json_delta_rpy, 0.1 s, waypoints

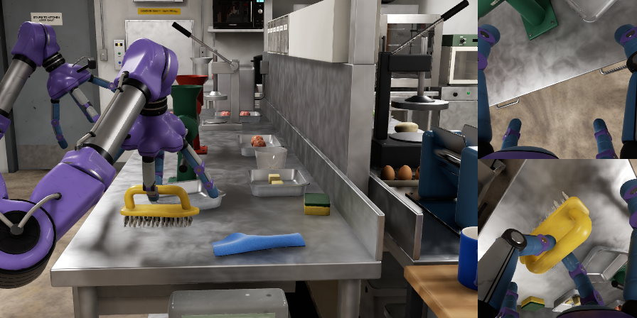R 498 -319 1012, 16 23 -96, 68 68 28, 19, tips 0 -17 177, 116 0 177, 0 22 177, -121 0 175. L 629 152 1092, 47 -23 -85, -37 -93 5, 195, tips 0 110 179, 110 0 179, 0 -110 179, -110 0 179. Camera -88 -1166 1308, 68 70 -22, 71 -70 0

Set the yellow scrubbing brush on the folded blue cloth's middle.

{"right": {"position": {"x": 4.7, "y": -4.3, "z": 11.3}, "rotation": {"roll": 0.4, "pitch": -0.2, "yaw": 0.0}, "grip": 0.02, "thumb": {"thumb_x": 0.0, "thumb_y": 16.6, "thumb_z": -9.9}, "index": {"index_x": 0.8, "index_y": 0.0, "index_z": -0.2}, "middle": {"middle_x": 0.0, "middle_y": -25.4, "middle_z": -15.3}, "ring": {"ring_x": 0.2, "ring_y": 0.0, "ring_z": 0.1}}, "left": {"position": {"x": 0.0, "y": 0.3, "z": -0.1}}}
